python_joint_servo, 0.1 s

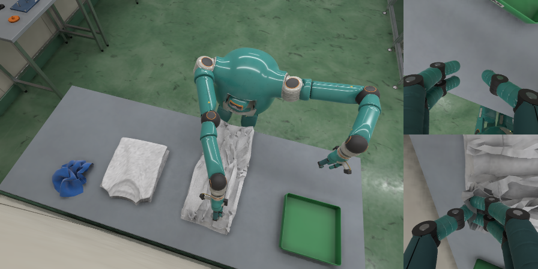R joints 117 8 -75 11 -93 62 28, 758 33 92, 42 16 -89, -91 3 -42, 0, tips 0 -4 143, 12 7 146, -12 6 146. L joints 106 114 -73 107 -71 94 -46, 401 471 201, 0 0 -100, 42 -91 0, 28, tips 0 23 146, 12 -22 147, -12 -22 147. Torso joints 405. Base. Camera 937 1 1218, -45 -13 -88, -29 96 1
right.servo_j([2.034, 0.139, -1.312, 0.187, -1.615, 1.088, 0.482])
right.gripper.move(0.000)
right.move_thumb(0.000, -0.004, 0.143)
right.move_index(0.012, 0.007, 0.146)
right.move_middle(-0.012, 0.006, 0.146)
left.servo_j([1.854, 1.981, -1.282, 1.860, -1.242, 1.644, -0.799])
left.gripper.move(0.028)
left.move_thumb(0.000, 0.023, 0.146)
left.move_index(0.012, -0.022, 0.147)
left.move_middle(-0.012, -0.022, 0.147)
torso.move(0.405)
base.move(0.000, 0.000, 0.000)

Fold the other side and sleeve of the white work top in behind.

right.servo_j([2.032, 0.128, -1.313, 0.168, -1.615, 1.084, 0.475])
right.move_thumb(0.000, 0.005, 0.139)
right.move_index(0.012, -0.003, 0.142)
right.move_middle(-0.012, -0.003, 0.141)
left.servo_j([1.850, 1.980, -1.286, 1.860, -1.242, 1.639, -0.800])
left.move_thumb(0.000, 0.024, 0.146)
torso.move(0.406)
